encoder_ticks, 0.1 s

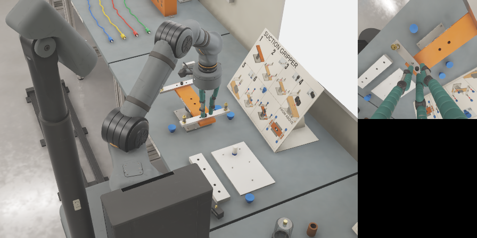R joints 12 47 48 82 -16 58 13, 443 -409 125, 0 -1 -100, 100 5 0, 23. Torso joints 849. Base. Camera -695 229 1273, 67 -31 -67, -42 -91 0
2183,2580,2591,2983,1872,2706,2199,23,849,0,0,2048

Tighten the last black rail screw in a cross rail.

2227,2525,2580,3007,1873,2696,1890,23,849,0,0,2048
